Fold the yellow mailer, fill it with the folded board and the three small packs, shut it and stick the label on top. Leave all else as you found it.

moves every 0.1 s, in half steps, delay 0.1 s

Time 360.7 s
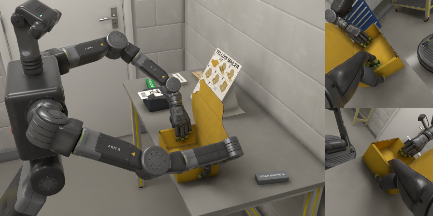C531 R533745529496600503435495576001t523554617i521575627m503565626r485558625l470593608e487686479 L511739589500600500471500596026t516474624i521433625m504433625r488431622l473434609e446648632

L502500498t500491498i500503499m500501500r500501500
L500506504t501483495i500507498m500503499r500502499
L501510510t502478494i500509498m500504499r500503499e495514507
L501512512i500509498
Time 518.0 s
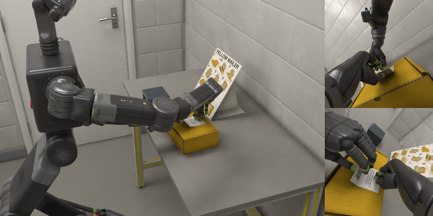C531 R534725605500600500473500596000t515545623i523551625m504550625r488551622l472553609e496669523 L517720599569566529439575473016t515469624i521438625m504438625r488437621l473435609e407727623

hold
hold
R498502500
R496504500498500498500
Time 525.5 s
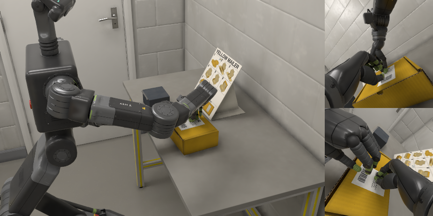C531 R527726603500600501470499595000t514545623i521550625m504550625r488551622l472553609e496671517 L512719596569566529439575473016t515469624i521438625m504438625r488437621l473435609e404728622

L490496499
L490498499
L492498499
hold
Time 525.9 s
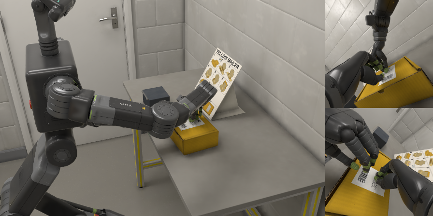C531 R527726603500600501470499595000t514545623i521550625m504550625r488551622l472553609e496671517 L510719596569566529439575473016t515469624i521438625m504438625r488437621l473435609e403728622

hold
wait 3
L502500502
hold
L502500502
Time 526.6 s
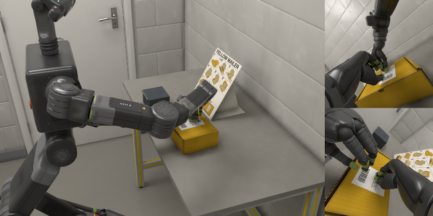C531 R527726603500600501470499595000t514545623i521550625m504550625r488551622l472553609e496671517 L510719595569566529439575473016t515469624i521438625m504438625r488437621l473435609e402728622

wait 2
L498498504t500496500i500504500m500504500r500505500l500505500
L497496508500502502500
L492492517498506504500t500496500i500505500m500505500r500505500l500505500
L486488523497510506500t500496500i500505500m500505500r500505500l500505500
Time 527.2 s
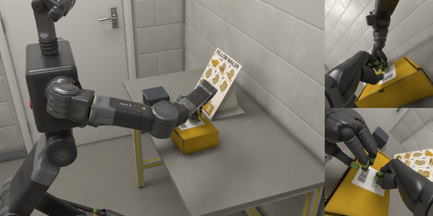C531 R527726603500600501470499595000t514545623i521550625m504550625r488551622l472553609e496671517 L510719596569567529439575473010t515466624i521441625m504441625r488441622l473439609e402728622

L483488532497512510500t500496500i500505500m500505500r500505500l500505500
L483488538497514510500t500496500i500505500m500505500r500505500l500505500
L484490544497514510500t500496500i500504500m500504500e492494561
L486494544497516512500t500496500l500502500e499488576
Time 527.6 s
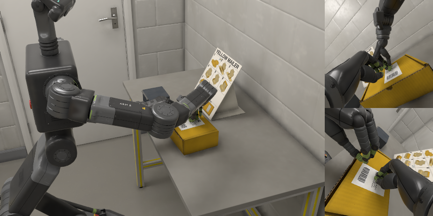C531 R527726603500600501470499595000t514545623i521550625m504550625r488551622l472553609e496671517 L507717601567571522433570477000t515461624i521447626m504447625r488447622l472445609e399729629

L490498547497516514500t500497499i500503499
L494500547498518516500t500492497i500506498m500502499
R500514498 L501502548498520516500t501488496i499508498m501503499
L505504548498520518500e508468584
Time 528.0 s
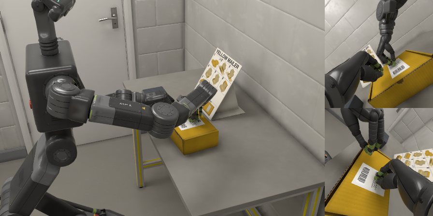C531 R527726603500600501470499595000t514545623i521550625m504550624r488551622l472553609e496671517 L504717610562578514424563484000t515459624i521449626m504450625r488449622l473447609e399726644

L508508545498520518500
L510512543498520516500
L510516537497518514500t501492497i500507497
L509520531497514512500
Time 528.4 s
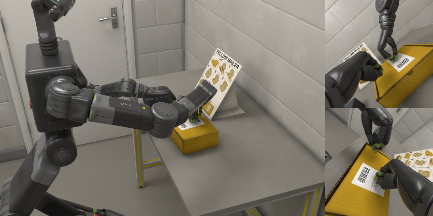C531 R527726603500600501470499595000t514545623i521550625m504550624r488551622l472553609e496671517 L505719619553585504416553494000t515457624i521448626m505450625r488449622l473447609e400719660

L510524523499510508500t501491497
L509526515501508506500t501490496i499507497
L507522507
L504514504500502502500
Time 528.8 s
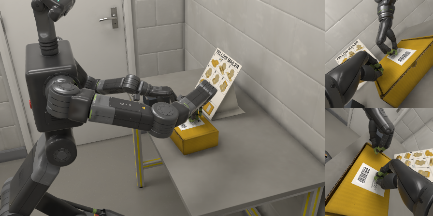C531 R527726603500600501470499595000t513545623i521550625m504550624r488551622l472553609e496671517 L507724624548588499412548501000t515457624i522449626m505450625r488449622l473447609e400715667

Lm500503499
hold
hold
hold
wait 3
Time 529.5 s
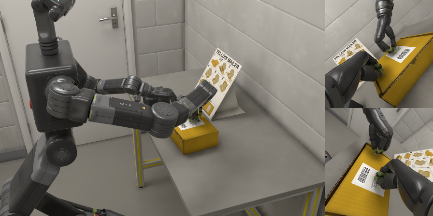C531 R527726603500600501470499595000t513545623i521550625m504550624r488551622l472553609e496671517 L507725624547588499412547502000t515457624i521449626m504451625r488449622l473447609e400715667

L502500498
L502504498
L500506500
L500508500
L500508502
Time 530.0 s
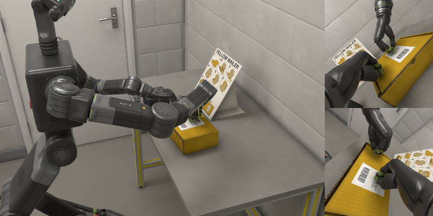C531 R527726603500600501470499595000t513545623i521550625m504550624r488551622l472553609e496671517 L507726624547588499412547502000t515457624i521449626m504451625r488449622l473447609e400715667

L500508500
L500510500
hold
hold
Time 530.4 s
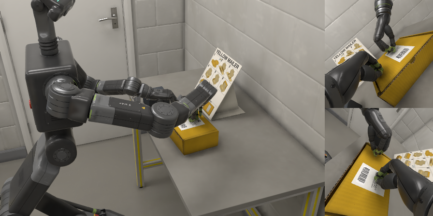C531 R527726603501600501470499595000t513545623i521550625m504550624r488551622l472553609e496671517 L507727624548588499412548502000t515456623i522448626m504450625r488449622l473447609e399715666

hold
R498514498 L502510502
R496512496
R491510495
R483508492 L502510500500500502500
R479508490
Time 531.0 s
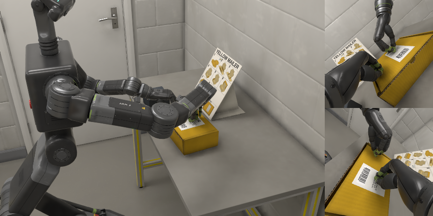C531 R526726603501600501470500595000t513545623i521550625m504550625r488551622l472553609e496671517 L507727624548588499412548502000t515455623i522448626m504450625r488449622l473447609e399715667

R477508486
R475508486498500500500
R477508486
R477508486
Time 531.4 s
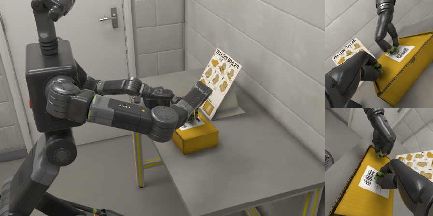C531 R522726601501600500470500595000t513545623i521550625m504550625r488551622l472553609e495672512 L507727624547588499412547502000t515455623i522448626m504450625r488449622l473447609e399715667

R474508484
R472506485
R472508485
R480508484
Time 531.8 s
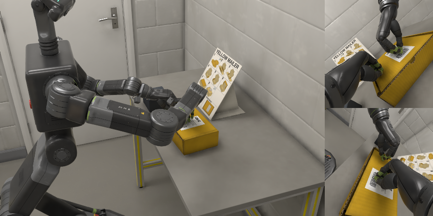C531 R517726598501600500470500595000t513545623i521550625m504550625r488551622l472553609e495672508 L507727624547588499412547502000t514455623i522448626m504450625r488449622l473447609e399715667

R488506481
R498506478
R506508473
R511508473
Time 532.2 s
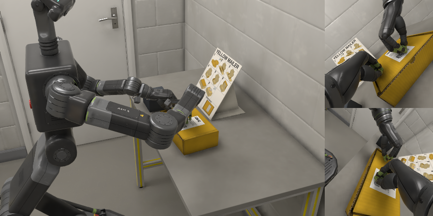C531 R515726595501600500470500595000t514545623i522551625m504550625r488551622l472553609e494673504 L507727624547588499412547502000t515455623i522448626m504450625r488449622l473447609e399715667

R518506476
R523506486
R526506496
R526506502
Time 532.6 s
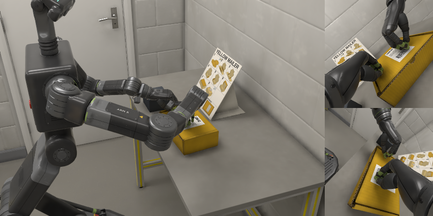C531 R518726592500600500470500595000t514545623i522551625m504550625r488551622l472553609e494673502 L507727624547588499412548502000t514455623i522448626m504450625r488449622l473447609e399715667

R527506506
R529506507
R529506509
R529506509
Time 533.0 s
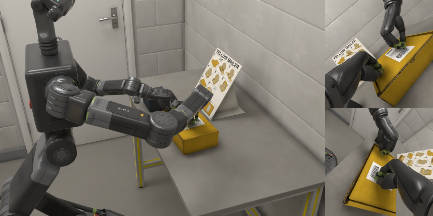C531 R523726593500600500470500595000t514545623i522550625m504550625r488551622l472553609e495673505 L507727624548588499412548502000t514455623i522448626m504450626r488449622l473447609e399715667

R529506509
R527506509
R527506507
R529506507
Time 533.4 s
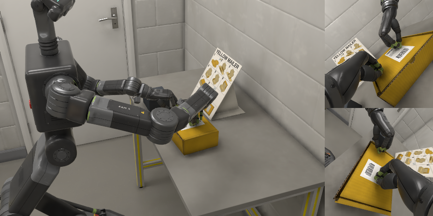C531 R528726595500600500470500595000t514545623i522550625m504550625r488551622l472553609e495672510 L507727624547588499412548502000t514455623i522448626m504450626r488449622l473447609e399715667

R529506507
R529506509
R529506507
R527506507
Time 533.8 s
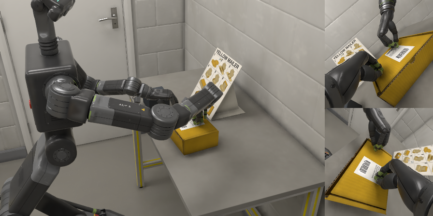C531 R533726597500600500470500595000t514545623i522550625m504550625r488551622l472553609e495672515 L507727624547588499412548502000t514455623i522448626m504450626r488449622l473447609e399715667

R523506510
R515506515
R508506519
R502506524
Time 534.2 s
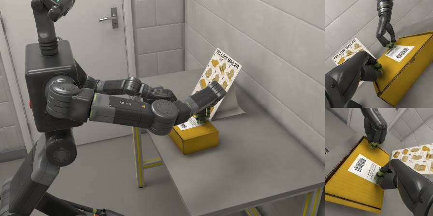C531 R536726600500600500470500595000t513545623i522550625m504550625r488551622l472553609e495671521 L507727624547588499412547502000t514455623i522448626m504450626r488449622l473447609e399715667

R496506526
R493506527
R488506525
R488506525
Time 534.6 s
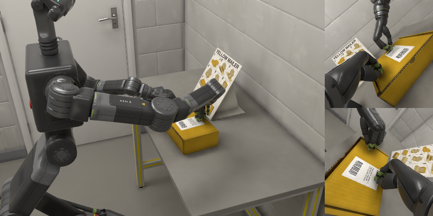C531 R535726604501600500470500595000t513545623i522550625m504550625r488551622l472553609e495671526 L507727624547588499412547502000t514455623i522448626m504450626r488449622l473447609e399715667

R488506523
R486506519
R481506516
R477506510
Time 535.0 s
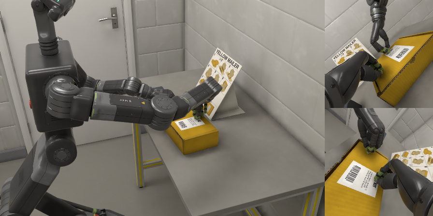C531 R533726609501600500470500595000t513545623i521550625m504550625r488551622l472553609e495671528 L507727624547588499412547502000t514455623i522448626m504450626r488449622l473447609e399715667

R476506500
R477508492
R477508488
R475508488
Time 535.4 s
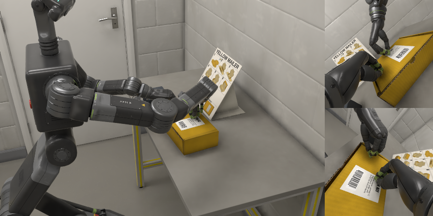C531 R529726609501600500470500595000t513545623i521550625m504550625r488551622l472553609e495672525 L507727624547588499412547502000t515455623i522448626m504450626r488449622l473447609e399715667

R473506489
R475506486
R475508486
R475508488
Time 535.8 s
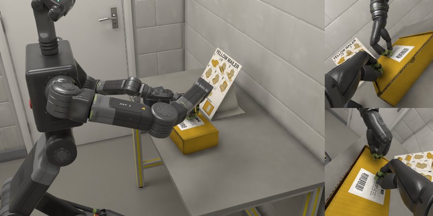C531 R524726607501600500470500595000t513545623i521550625m504550625r488551622l472553609e495673520 L507727624547588498412547502000t515455623i522448626m504450626r488449622l473447609e399715667

R475506488
R475506488
R475508488
R475506488
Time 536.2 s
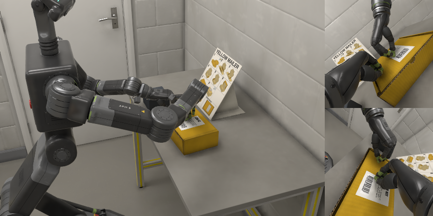C531 R519726605501600500470500595000t513545623i521550625m504550625r488551622l472553609e495674515 L507727624547588499412547502000t514455623i522448626m504450626r488449622l473447609e399715667

R475506488
R475508488
R479506490
R481508492
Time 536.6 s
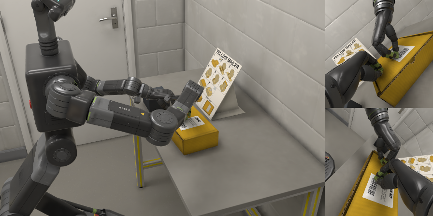C531 R515726604501600500470500595000t513545623i521550625m504550625r488551622l472553609e494675511 L507727624547588499412547502000t514455623i522448626m504450626r488449622l473447609e399715667

R487508493
R491506495
hold
R498506496
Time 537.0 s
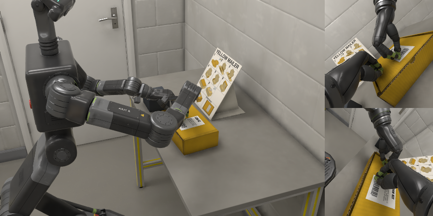C531 R512726603501600500470500595000t513545623i521550625m504550625r488551622l472553609e494675510 L507727624547588499412547502000t514455623i522448626m504450626r488449622l473447609e399715667

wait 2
R499496494 L500498504
R501484490 L497486506
R503468486 L495472511
R503458486 L491460509
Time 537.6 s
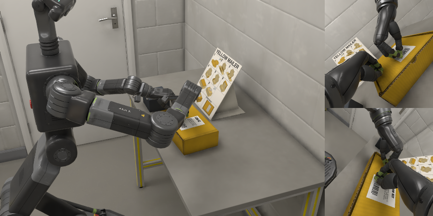C531 R513725602501600500470500595000t513546623i522550625m504551625r488551622l472553609e494675509 L507726625547588499412547502000t515456623i522448626m504450625r488449622l473447609e399715667

R501460486 L491462509
R501468490 L493468507
R499482494 L496482504
R500494496
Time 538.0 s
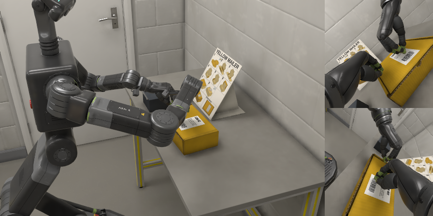C531 R513718599501600500470500595000t513546623i522550625m504551625r488551622l472553609e495672506 L506719627547588499412547502000t515456623i522448626m504450625r488449622l473447609e400712670

hold
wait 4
R500498498 L496498500
hold
hold
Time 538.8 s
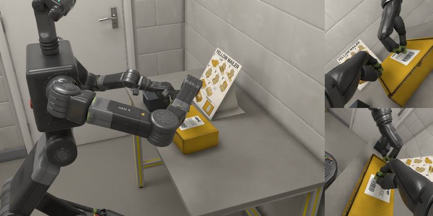C531 R513718599501600500470501595000t513546623i522550625m504551625r488551622l472553609e495672506 L506719627547588499412547502000t515456623i522448626m504450625r488449622l473447609e400712670

hold
R499494494502502500500t503509496i499495498m500501500r499505501l499504501 L498496500t501499501i499500500m499495501r499493502l498494502
R501488488502506500500t501483504i501519504m499519504r499521504l496518503 L496490504t500530504i501470502m498464502r497462503l493467500
R504478476506512501500t500455503i501543502m499546502r499543503l497537499 L493482509500498498500t500567492i502440493m499434492r497432490l493442486
R507468463508516501500t501446500i500549498m500549499r500543499l500538494 L489476515t499569485i499433482m501435483r501438483l499441473
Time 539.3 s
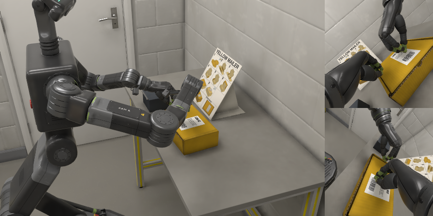C531 R514717598501600500471500596000t514544623i522555627m504556626r487559624l470560611e495671504 L506718627547588499412547502008t515462625i521440627m503439627r486435625l469435612e400712671

R509460449510522501500t501460497i498533496r502528497 L486468519500496498500t498547481i498457482l503468480
R510452441512526501500i499516496m501514497r501515496l502513495e484482421 L484460526500494498500t501520487i498481488m501485491r503488492l504490491
R512452437514530503500r501508498l502507497 L481456534500494496500t501507494i500492494m500492495r501493494l502495495
R514452434514530503500r500504499l502504498 L480454538500494496500t501503497l501496496
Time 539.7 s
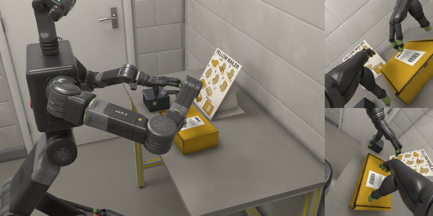C531 R516710589500600507485493599096t515489623i521604625m504605625r488603623l470599605e493669492 L503712631548588500412548499096t514533609i521374610m504375611r487374608l468380589e399710674

R512460435514530503500l501503498 L478456540502494498500t500502498l500496496
R513466430514530501500 L478460540502494498500e481470532
R513472428512530499500 L478464542500492498500
R513474428512532497500 L478464544500492496500
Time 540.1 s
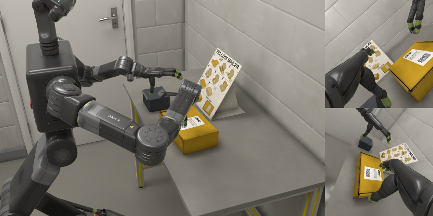C531 R519702576502599517507483598096t515488623i521606624m504607625r488607622l472602603e486667475 L499704639550587502413550496096t515536606i521370607m504370608r487369604l469376584e395705680

R511474431512532497500 L478468548500492496500
R513472430512532497500 L479470550502490496500
R513474430512532497500 L478474548500490498500
R512478433512532497500 L480476544500492498500
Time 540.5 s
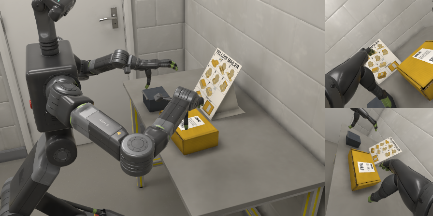C531 R522697563508597524527474593096t515488623i521606624m504607625r488607622l472602604e476664461 L495698649552585505415552491096t515536606i521370607m504370608r487369604l469376585e389700685

R510484439510528497500 L483480538500494498500
R507490447508522497500 L487486531502494498500
R507494463506514497500 L492492523
R504496478504510500500 L495496515500498500500
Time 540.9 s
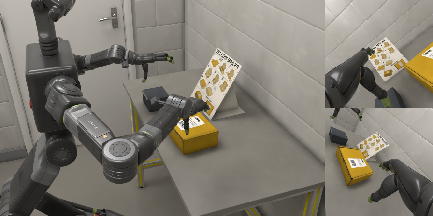C531 R524693550516594529544467583096t515488623i521606624m504607625r488607622l472602604e466660450 L492694657553584508417554487096t515536606i521370607m504370608r487369604l469376585e384695689

R503498490
hold
hold
hold
hold
